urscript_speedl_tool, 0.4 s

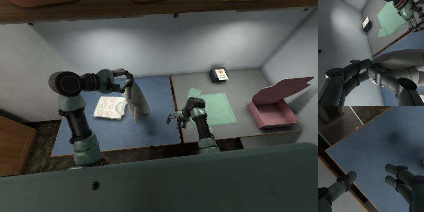R 95 760 291, -38 92 -10, -83 -29 48, 50, tips 0 -34 145, 12 33 146, -12 33 146. L -128 421 363, 61 58 54, -20 78 -60, 0, tips 0 3 142, 12 -7 145, -12 -7 145. Base. Camera 1630, 0 87 49, 100 0 0

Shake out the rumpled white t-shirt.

speedl(in_tool([0.068, 0.032, 0.036, -0.29, 0.34, -0.24]), a=5) # right
rq_move(154) # right
set_thumb([0.000, 0.000, 0.000]) # right
set_index([0.000, 0.000, 0.000]) # right
set_middle([0.000, 0.000, 0.000]) # right
speedl(in_tool([0.016, -0.039, -0.012, 0.04, 0.00, 0.02]), a=5) # left
rq_move(255) # left
set_thumb([0.000, 0.000, 0.000]) # left
set_index([0.000, 0.000, 0.000]) # left
set_middle([0.000, 0.000, 0.000]) # left
set_base([0.000, 0.000, 0.000])
